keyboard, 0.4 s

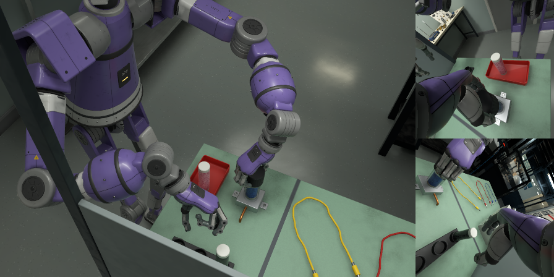R -2 924 471, -3 91 -40, 100 0 -7, 53, tips 15 12 124, 24 81 126, 6 81 125, -10 40 66. L 150 988 680, 23 97 8, 90 -25 37, 52, tips 16 -13 124, 21 -80 125, 4 -81 126, -12 -76 122. Base. Camera 1137, 1 77 64, 100 -1 0

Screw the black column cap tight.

L> d5 r1 e49 x15
